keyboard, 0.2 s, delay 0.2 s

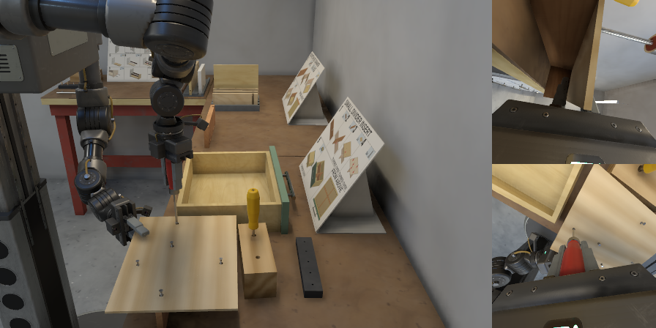R -177 460 883, -1 100 -2, 71 -1 -70, 27. L -246 581 827, 67 0 -74, 0 -100 0, 22. Base. Camera 1469, 0 42 91, 100 0 0

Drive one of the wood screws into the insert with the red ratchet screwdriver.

R> a1 e26 x27
